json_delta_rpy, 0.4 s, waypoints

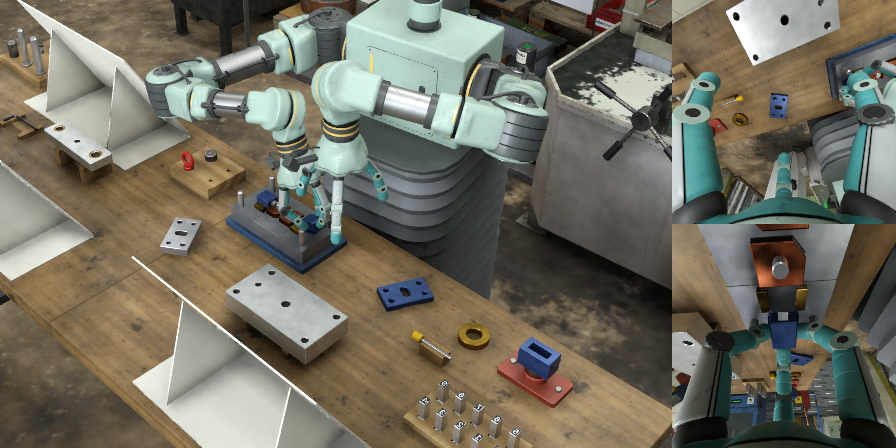R 371 -22 86, 3 33 -94, -75 63 20, 23, tips 0 -23 146, 20 10 146, -12 7 144. L 478 110 250, 0 0 -100, 0 -100 0, 142, tips 0 82 147, 71 -41 147, -71 -41 147. Camera 1532 830 1243, -64 -44 -63, -57 82 1

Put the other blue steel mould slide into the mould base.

{"right": {"position": {"x": 0.3, "y": 2.4, "z": -6.5}, "rotation": {"roll": -2.8, "pitch": -0.3, "yaw": 0.6}, "grip": 0.06, "thumb": {"thumb_x": 0.0, "thumb_y": 11.0, "thumb_z": -4.1}, "index": {"index_x": -10.1, "index_y": -12.0, "index_z": -6.1}, "middle": {"middle_x": 1.4, "middle_y": -1.8, "middle_z": -1.0}}, "left": {"position": {"x": 0.0, "y": 0.3, "z": 0.0}, "rotation": {"roll": 0.0, "pitch": -0.1, "yaw": 0.0}}}
